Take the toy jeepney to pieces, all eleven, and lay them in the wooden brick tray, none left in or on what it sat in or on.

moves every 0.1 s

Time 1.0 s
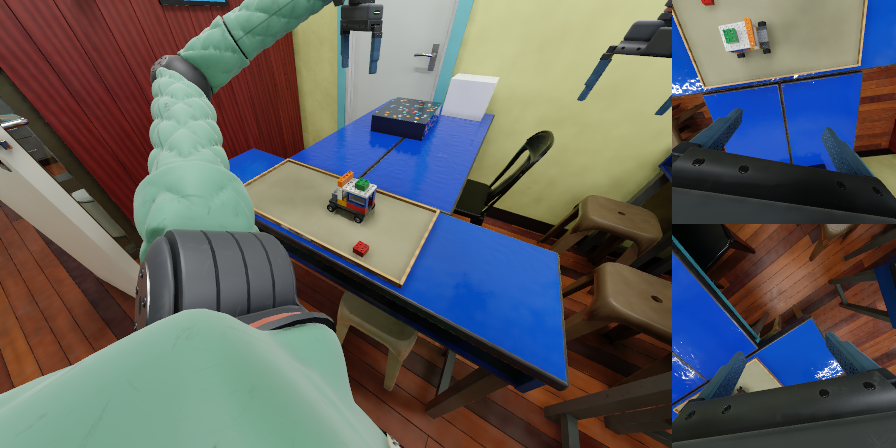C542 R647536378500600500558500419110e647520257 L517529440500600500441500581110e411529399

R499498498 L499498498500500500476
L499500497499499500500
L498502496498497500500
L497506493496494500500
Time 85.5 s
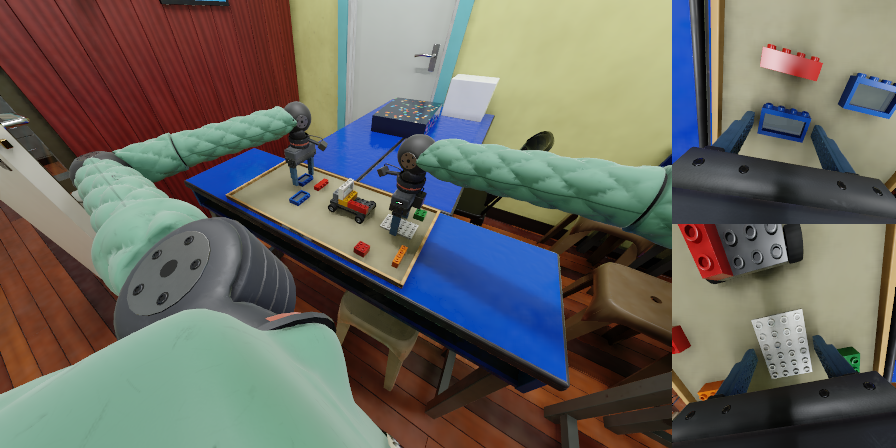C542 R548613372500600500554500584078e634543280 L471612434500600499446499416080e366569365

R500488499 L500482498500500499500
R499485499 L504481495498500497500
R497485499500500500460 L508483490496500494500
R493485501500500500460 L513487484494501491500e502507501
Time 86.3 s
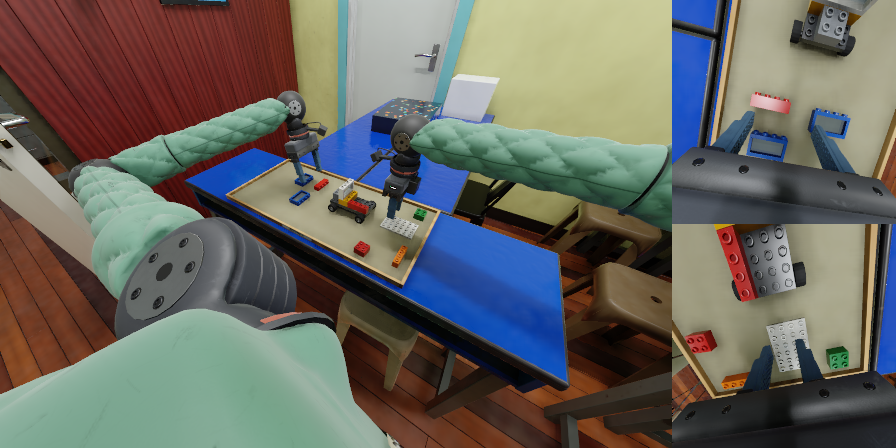C542 R543604373500600500554500584032e630538282 L480603423522596485446499416080e365573362

R483487504 L521491476490500485500e500512497
R483488504 L520492477490500485500e499511496
R483488503 L520492476490500485500e498509495
R482489503 L521491476490500485500e498509495
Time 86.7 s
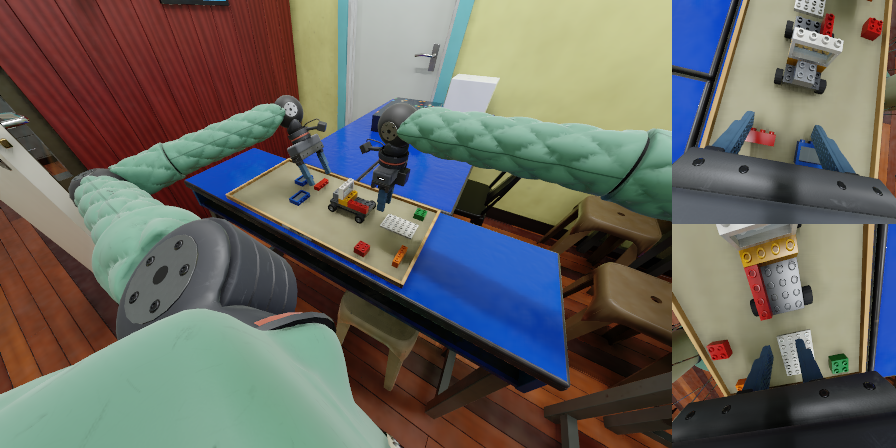C542 R534598376500600500554500584032e625536286 L490600413544585470445499416080e364577360

R483491504 L521490476490500485500e500512496
R483494505 L520491477490500485500e499512495
R482496506 L519492477491500486500e499512495
R483498506 L517495480493500488500e501510497
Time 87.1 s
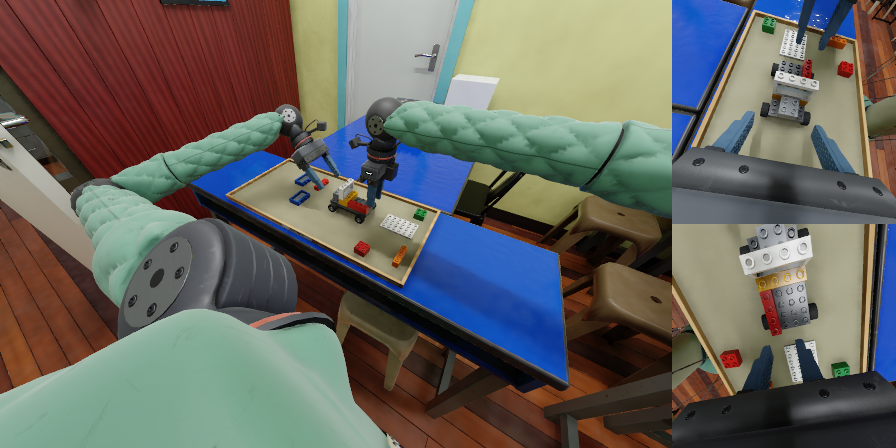C542 R527597378500600500554500584032e620535290 L499597404559570460445499416080e363582357

R482499506500500500500 L515498483494500491500e500507498
R484499506 L512502488497500495500e501502501
R483499505 L511506490499500498500e503500504
R486500505 L510508491e504500505
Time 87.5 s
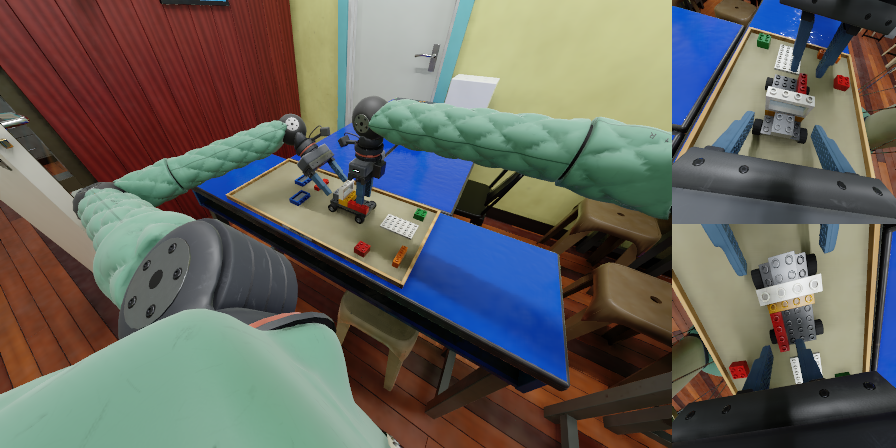C542 R521597381500600500555500584032e614535294 L504599399564564457445499416080e363584356

R487502504 L510509492
R491504502 L510509492
R496505501 L510508492
R499506499 L510508492
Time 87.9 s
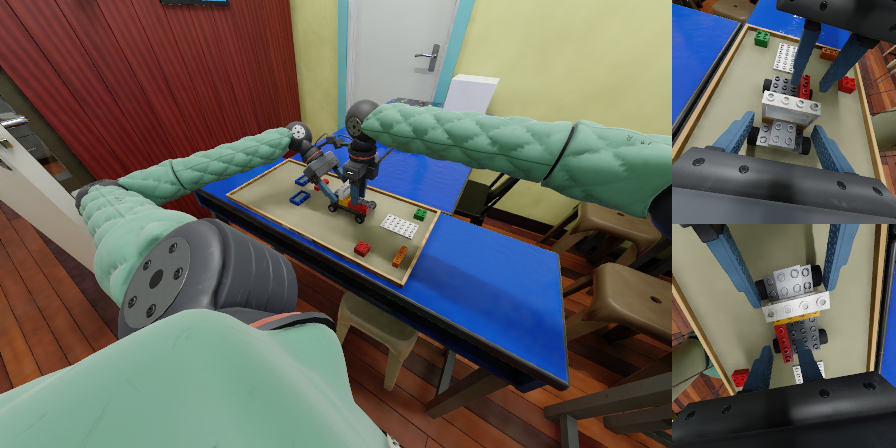C542 R518599382500600500554500584032e611536297 L508604396564564457445499416080e364583358

R499507498e494503504 L510508492
R500508499e494503504 L509508492
R500508499e495506504 L507507493
R500508499e496510504 L505504495
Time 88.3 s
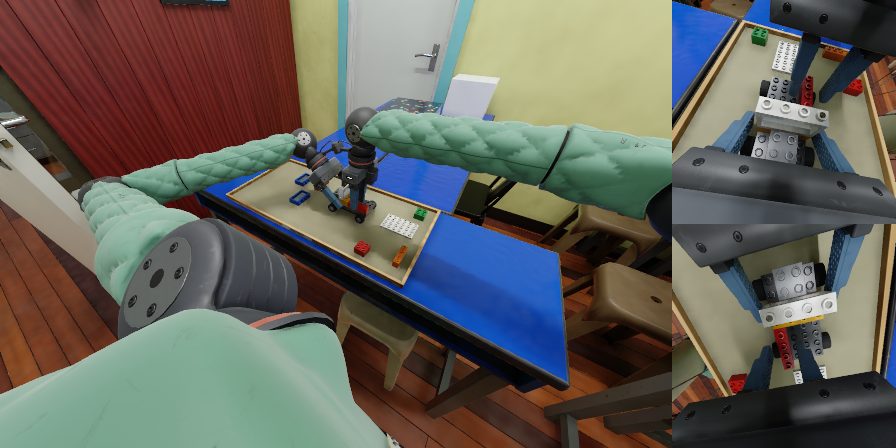C542 R518603382500600500554500584032e610537297 L512607394564564457445499416080e365582359

R500507498 L504502496
R500504498
R499502499
R499500499
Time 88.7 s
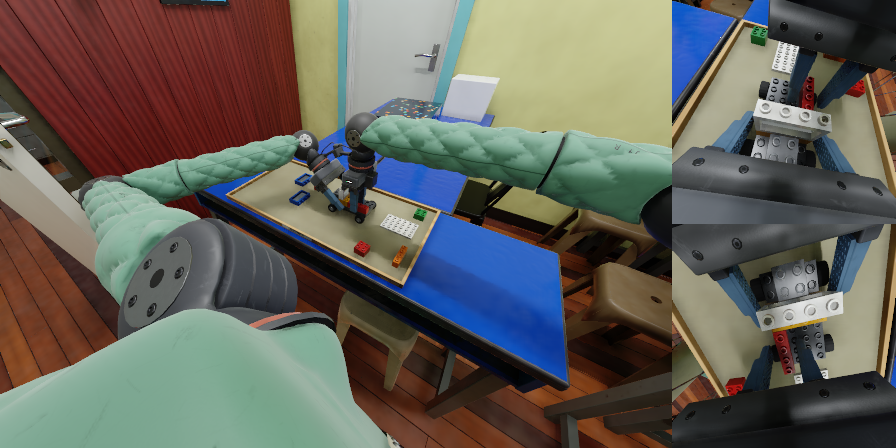C542 R517606382500600500554500584032e610538297 L512608393564564458445499416080e365582360

hold
hold
R500498499500500500468 L500499499500500500460
L500499499500500500460
L500498499500500500460
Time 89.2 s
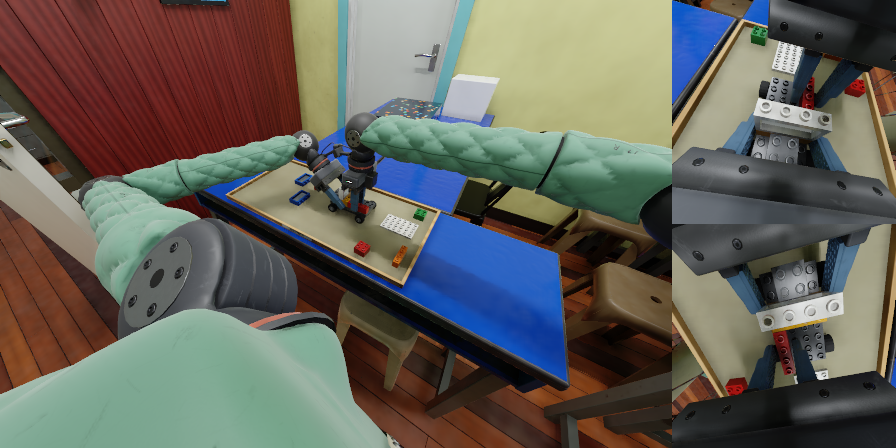C542 R518605383500600500554500584015e610539297 L512608393564564457445499416063e365582360

L500498499500500500490
L500498499500500500490
L500498499500500500490
hold
hold
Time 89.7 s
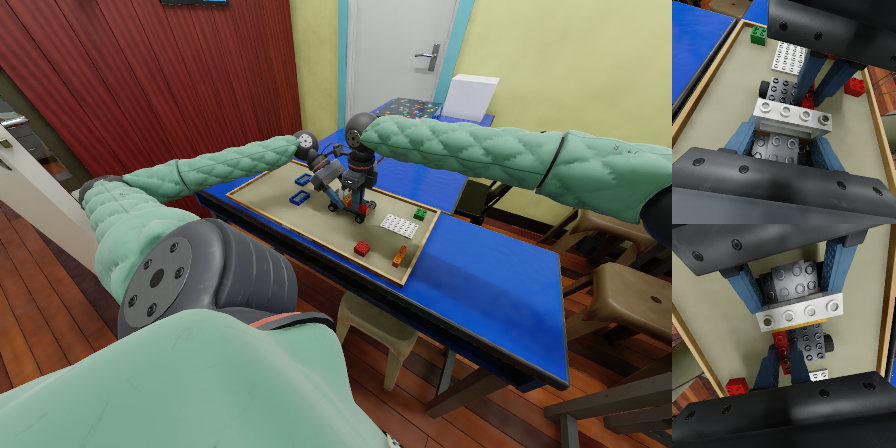C542 R518605383500600500555500584014e610539297 L512608393564564457445499417063e365582360

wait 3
R500497498
R500496498
R500494498
R499494499
R499493499
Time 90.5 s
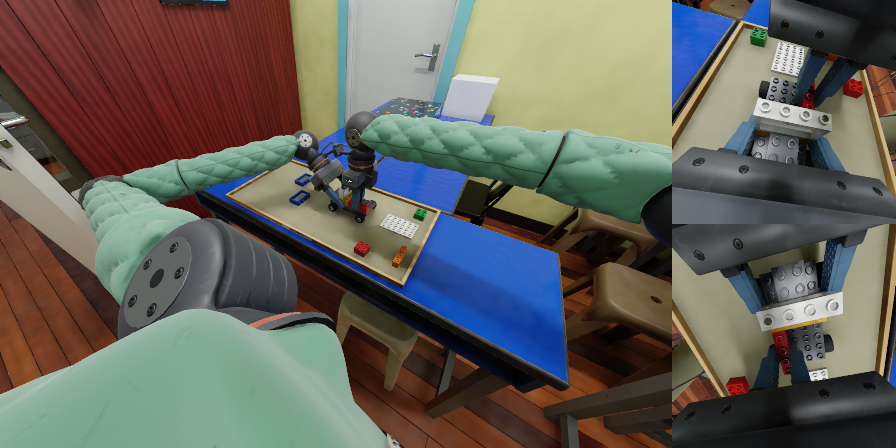C542 R518605382500600500555500584014e610538297 L512608393564564457445499417063e365582360

R500492498
R500492498
R500492498
R500494499
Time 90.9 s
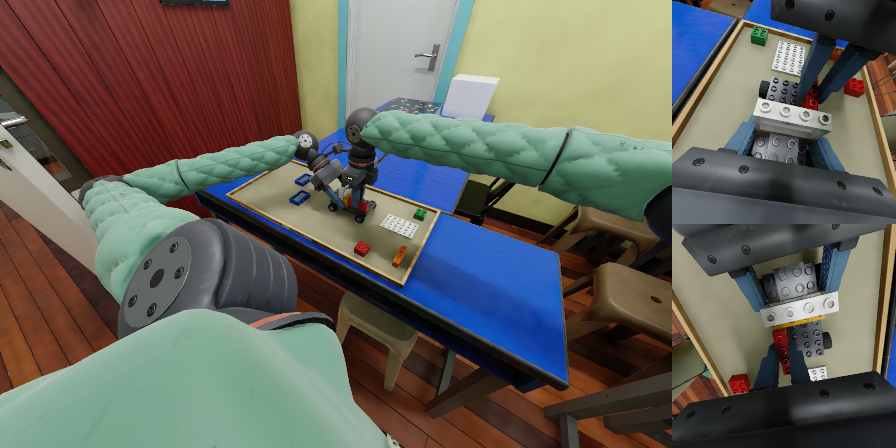C542 R517603382500600500554500584014e610537297 L512608393564564457445499416063e365582360

R500496499
R500497499
hold
hold
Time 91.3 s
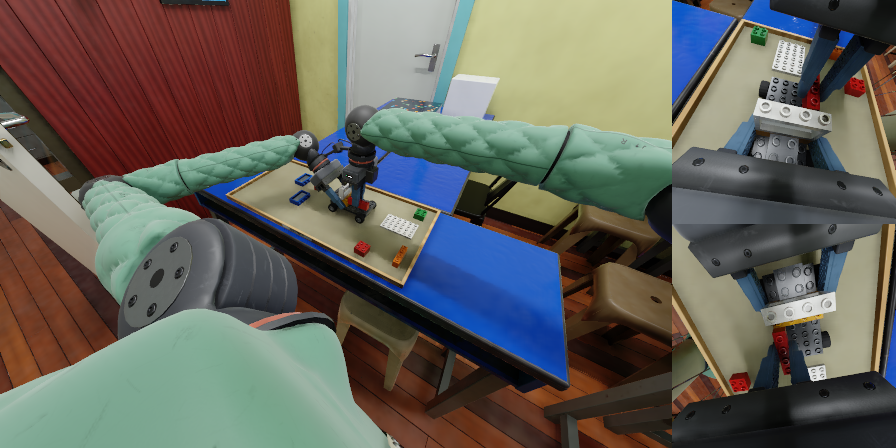C542 R517602382500600500554500584014e610537297 L512608393564564457445499416063e365582360

hold
R499498496
R497498493
R495497488
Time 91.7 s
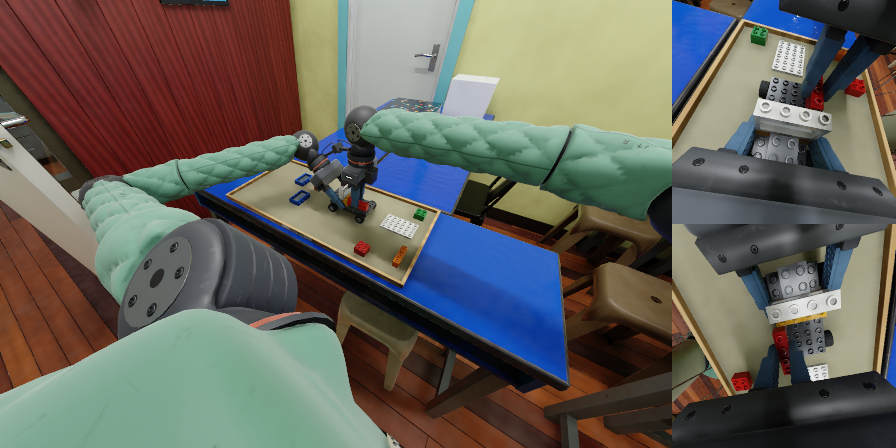C542 R517602381500600500554500584014e611537297 L512608393564564457445499416063e365582360

R493497484
R492497480
R491498480
R490500480e498498501
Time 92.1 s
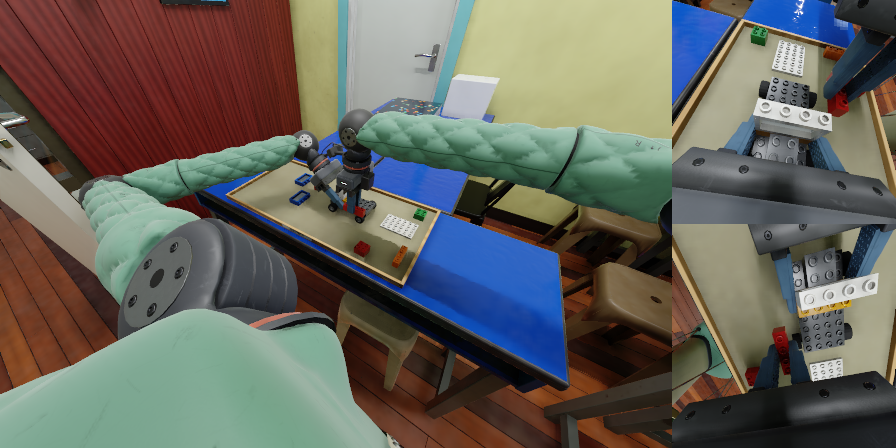C542 R513601373500600500554500584014e612536295 L512608393564564457445499416063e365582360

R489503481e497500502
R488506481
R488509481
R490510483
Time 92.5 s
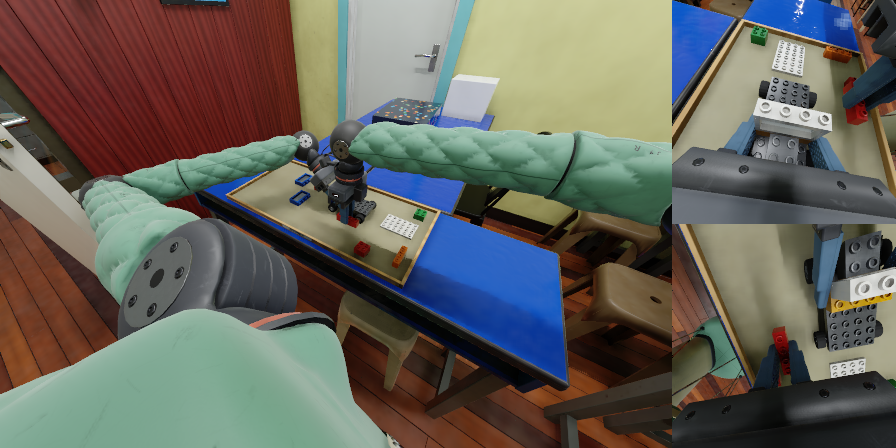C542 R509605366500600500554500584014e613536295 L512608394564564457445499416063e365582360

R493509487
R495509491
R497508495
R499508498
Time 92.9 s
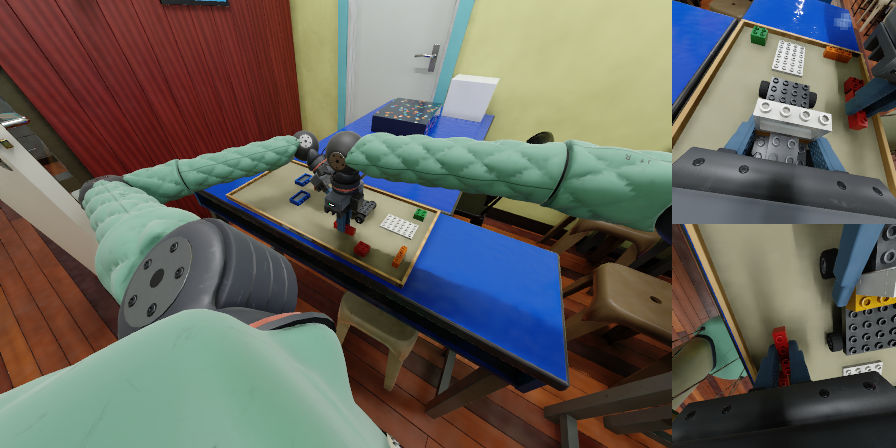C542 R507609363500600500554500584014e613539296 L513608394564564457445499416063e365582360

R500509499
R500508499
R500507499
R500504499
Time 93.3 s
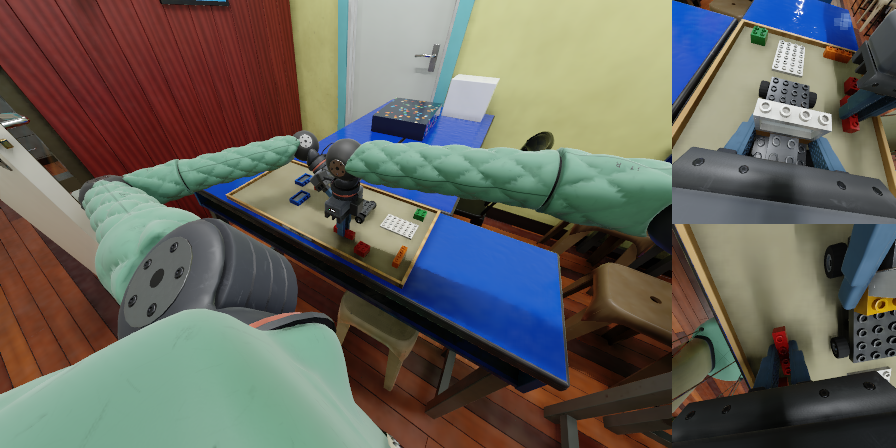C542 R507613363500600500554500584014e613541296 L513608393564564457445499416063e365582360

R500502499
hold
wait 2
R500499499500500500518 L500498499500500500517
hold
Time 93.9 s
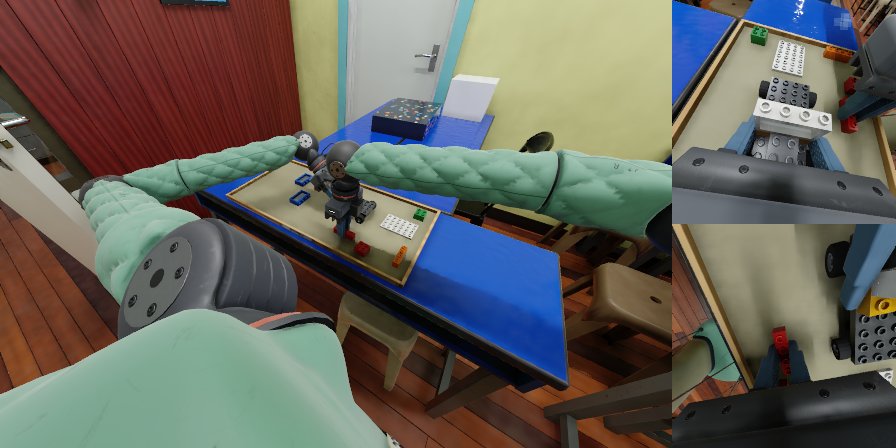C542 R507614363500600500554500584014e613541296 L513608394564564457445499416063e365582360

hold
hold
hold
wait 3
R500496499 L499497499
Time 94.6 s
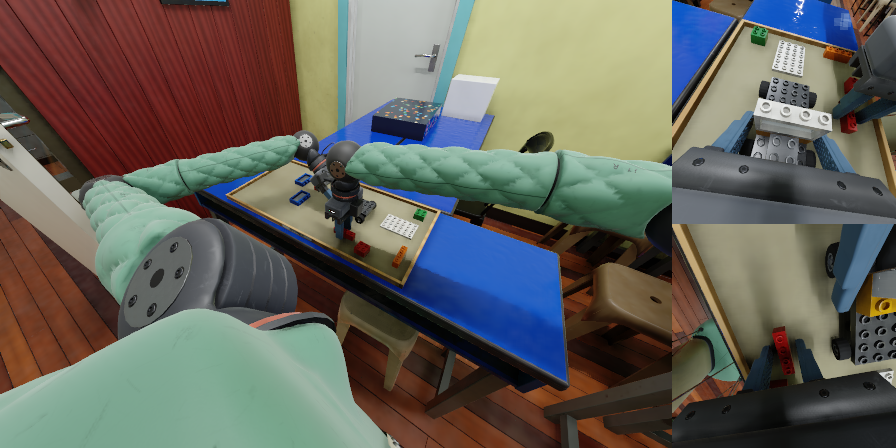C542 R507614363500600500554500584032e613541296 L513608394564564457445499416080e365582360

R500494498 L499496499501500501500
R500490498 L499495499502500502500
R500487498 L499494499502500503500
R500485499 L499493499503500504500e504497506
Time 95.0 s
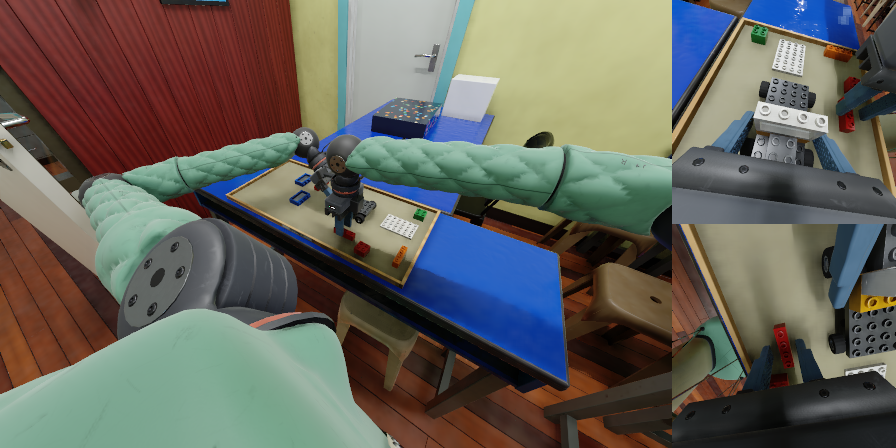C542 R507610363500600500554500584032e613540296 L512607394562567459445499416080e365581361

R500485500501500500540e497493501 L498492500503500505500
R502484503502500503540e501497499 L498491500503500505500
R504483507504500506540 L498490500504500505500
R509484511506500509537 L499491500504500505500
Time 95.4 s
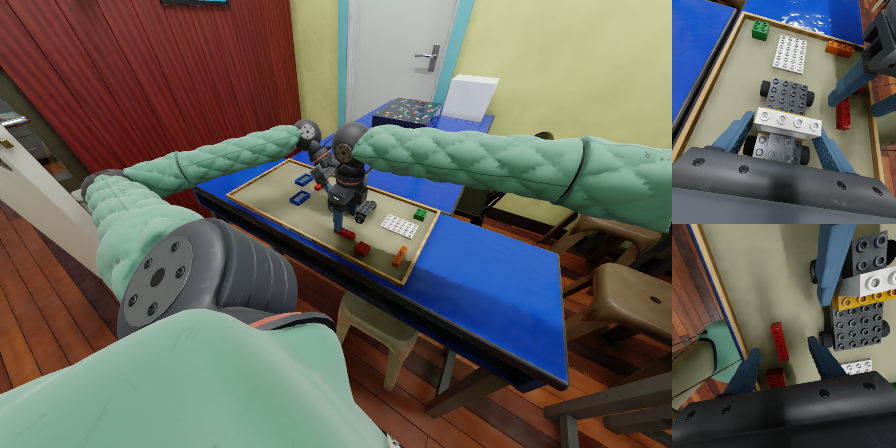C542 R509604366494600504554500584075e615538294 L511604394556574463445499416080e367579363

R512484515508500512500 L499491500504500506500
R512486518509500514500 L498491500504500506500
R512488519510500514500 L498491499503500505500
R511492519510500515500 L498492500503500504500
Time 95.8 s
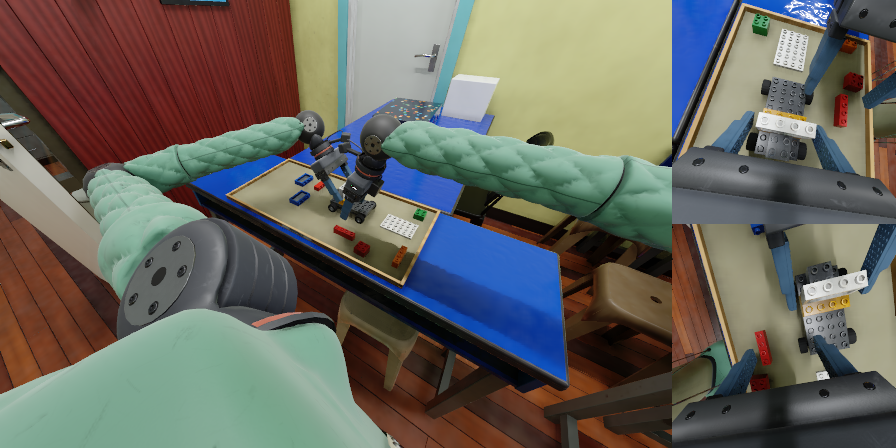C542 R513599374476596516554500584080e625546288 L511601395551579466446499416080e368576365

R510495518510500515500 L498493499502500504500
R510497519510501515500e515535487 L499494499502500503500
R509497519510500515500e514535487 L499496499e504499504
R509498518510500514500 L499497499
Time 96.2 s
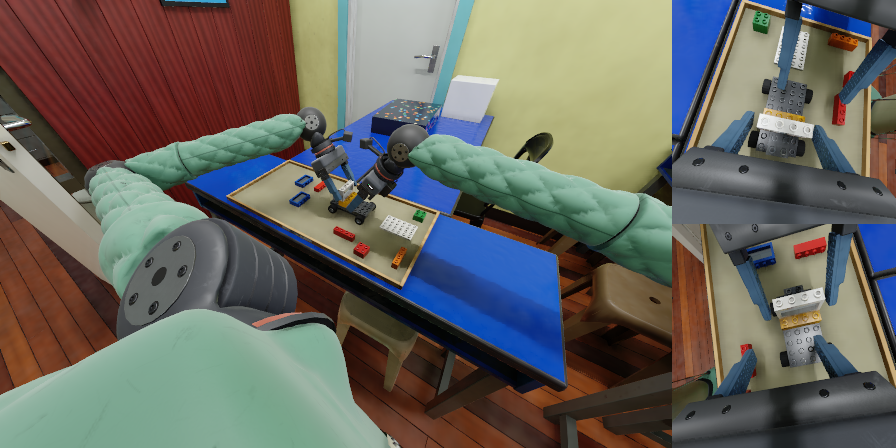C542 R517599382456585528554500584080e633559281 L510600395548582468446499416080e368574366

R509500516509500513500
R506499514508500511500
R501504511506501508500
R496506508
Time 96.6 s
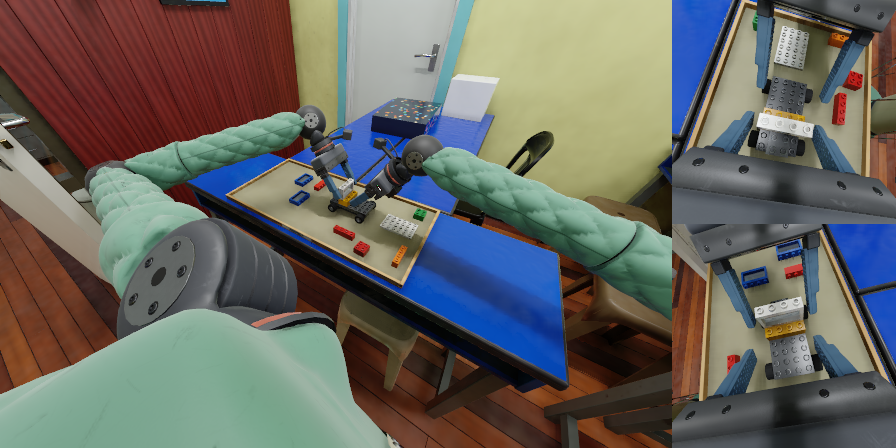C542 R519599388445575537555500584080e635572277 L510599395548582468446499416080e368576366

R493508506501500502500
R491509505
R491510504
R492509504
